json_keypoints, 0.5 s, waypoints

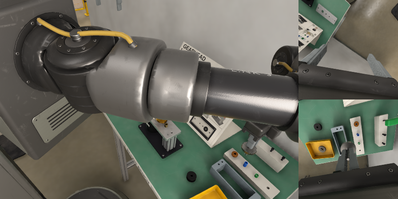R 391 -534 1027, 0 -1 -100, 91 -40 0, 7. L 582 188 1257, 0 0 -100, 0 100 0, 110. Base. Camera -93 -473 1554, 61 41 -68, 55 -83 0
{"right": {"points": [390.9, -533.2, 1147.5, 378.7, -528.3, 1027.4, 403.6, -539.3, 1027.5]}, "left": {"points": [582.5, 187.6, 1376.5, 582.4, 252.6, 1256.6, 582.4, 122.6, 1256.5]}, "base": [0.0, 0.0, 0.000]}

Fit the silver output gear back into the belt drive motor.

{"right": {"points": [383.6, -410.3, 1167.7, 373.9, -405.9, 1047.7, 392.6, -414.0, 1047.7]}, "left": {"points": [582.4, 188.1, 1376.5, 582.4, 253.1, 1256.5, 582.4, 123.1, 1256.5]}}
